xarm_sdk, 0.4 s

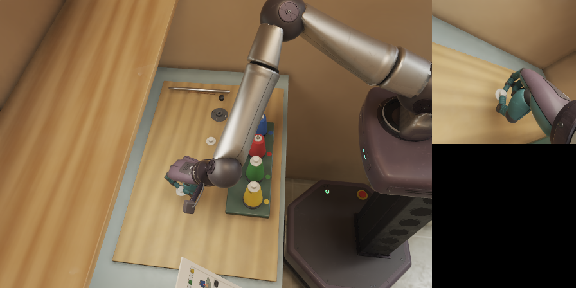R 612 168 884, 9 -3 -100, 91 -41 9, 4, tips 19 33 106, 19 59 108, 7 45 63, -11 43 56, -22 42 51. Base. Camera 420 578 1758, 11 -54 -83, -99 -13 -5
arm.set_servo_cartesian([611.8, 167.6, 883.5, 174.7, -0.6, 65.9])
arm.set_gripper_position(31)
arm.move_thumb(19.5, 33.5, 106.3)
arm.move_index(18.8, 58.7, 108.1)
arm.move_middle(6.6, 45.3, 62.8)
arm.move_ring(-10.6, 43.1, 56.1)
arm.move_little(-22.0, 41.8, 51.0)
base.move(0.0, 0.0, 0.0)

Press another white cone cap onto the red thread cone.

arm.set_servo_cartesian([531.0, 96.0, 914.2, 175.2, 0.0, 51.4])
arm.set_gripper_position(0)
arm.move_thumb(20.3, 43.6, 101.2)
arm.move_index(20.4, 48.8, 102.3)
arm.move_middle(6.6, 44.5, 62.5)
arm.move_ring(-10.3, 43.0, 55.9)
arm.move_little(-21.3, 41.1, 51.8)
base.move(0.1, -0.1, 0.0)
